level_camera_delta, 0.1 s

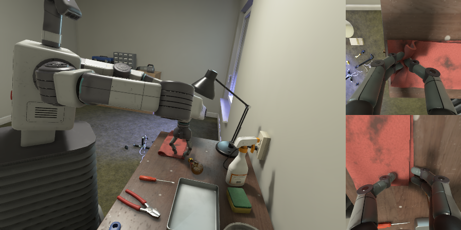R 87 514 831, 1 100 0, 98 -1 -22, 33, tips 0 -25 145, 12 24 147, -12 24 146. L 110 498 1041, 14 99 -2, -25 2 -97, 0, tips 0 9 146, 12 -5 147, -12 -6 147. Camera 1297, 3 35 94, 100 -9 0

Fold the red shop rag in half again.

R499501499500500500497t500503500i500497500m500497500 L500500500t500470482i500525486m500524487
